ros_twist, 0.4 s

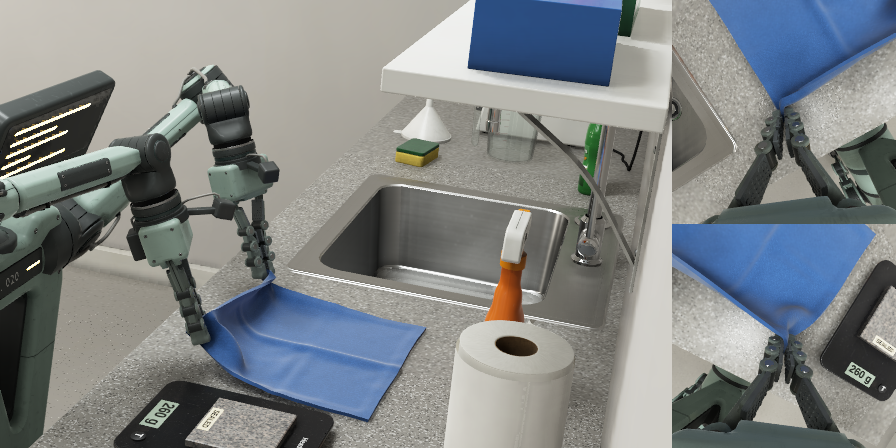R 423 -42 963, 32 7 -94, 34 -94 5, 2. L 424 187 963, 32 -7 -94, -37 -93 -5, 3. Camera 929 -1228 1623, -25 90 -36, 95 30 7

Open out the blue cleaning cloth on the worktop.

right_twist: {linear: {x: -0.083, y: -0.001, z: -0.050}, angular: {x: -0.03, y: 0.14, z: 0.00}}
right_gripper: {position: 0.000}
left_twist: {linear: {x: -0.084, y: -0.001, z: -0.051}, angular: {x: 0.02, y: 0.14, z: -0.01}}
left_gripper: {position: 0.000}
